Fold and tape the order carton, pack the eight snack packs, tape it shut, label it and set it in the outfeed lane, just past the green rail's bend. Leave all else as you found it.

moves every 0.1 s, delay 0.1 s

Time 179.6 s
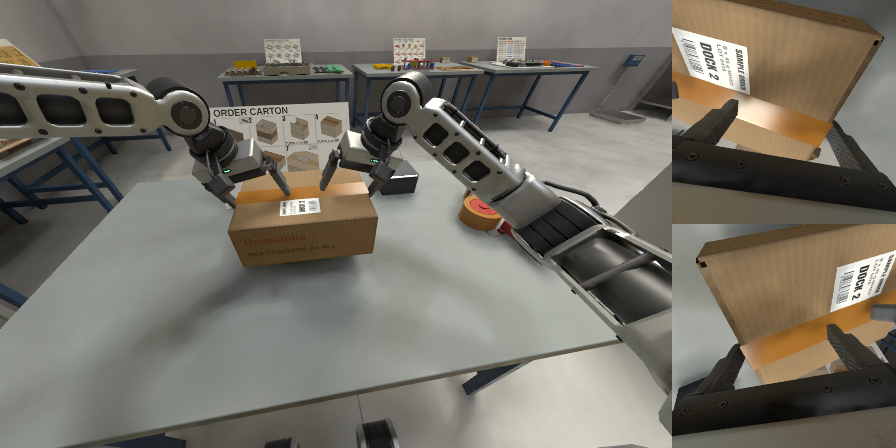C542 R506569356463590524408468478103e579554306 L460570350523592533404526494110e401505279 E492542

hold
R493498499500499503497
hold
R493498498500498503497
hold
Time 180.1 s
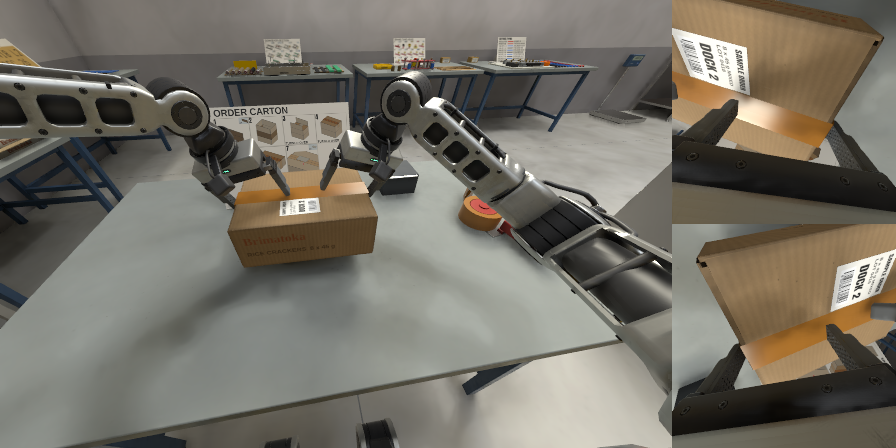C542 R506569356463590524408468478102e578553306 L460570350523592533404526494110e401505279 E492542

R494498498501499503497
hold
R493498498500498502497
hold
R493497498500499503497
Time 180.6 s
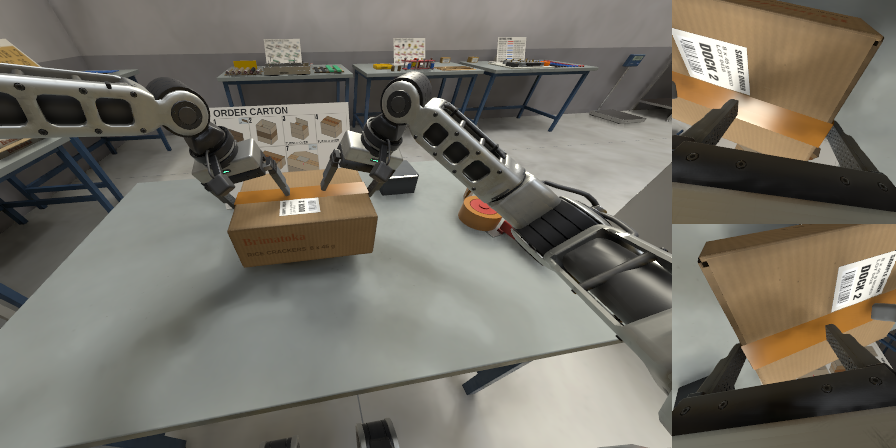C542 R506569356463590524408468477100e579554306 L460570350523592533404526494110e401505279 E492542

hold
R493498498500498503497
hold
R493498497500499503497
hold
R493497498500498503497
